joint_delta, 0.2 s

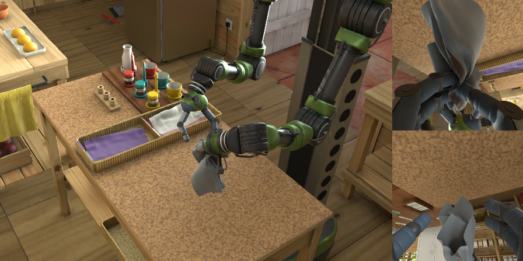R joints -21 1 118 -3 -64 -122, 541 29 213, 23 63 -74, -94 35 0, 69, tips 0 -44 145, 12 42 147, -12 42 146. L joints 12 25 94 56 -93 168, 592 157 259, -23 -59 -78, 86 -50 12, 0, tips 0 5 141, 12 -7 145, -12 -8 145. Torso joints 676. Base. Camera 1273 999 1183, -47 -63 -61, -82 57 3

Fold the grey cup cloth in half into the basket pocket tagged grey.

R533449451584661495506t500496500i500504500m500504500 L487496545459491505500t500488494i500511495m500510496 B500500500
